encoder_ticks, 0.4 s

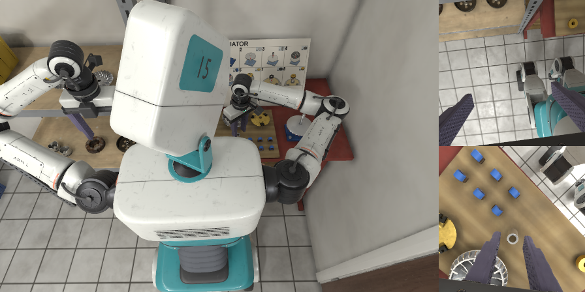R joints 84 42 -83 113 -93 95 36, 411 -156 71, 0 0 -100, -57 82 0, 38. L joints 134 60 -77 125 -39 114 -101, 231 241 332, 0 0 -100, 0 -100 0, 128. Torso joints 306. Base. Camera -215 -67 912, 55 0 -83, -4 -100 -2
3005,2521,1103,3331,991,3125,2462,38,3575,2733,1167,3471,1609,3349,903,128,306,0,0,2048

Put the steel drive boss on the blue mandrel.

3000,2517,1100,3330,983,3118,2451,38,3574,2733,1167,3472,1609,3348,903,128,306,0,0,2048
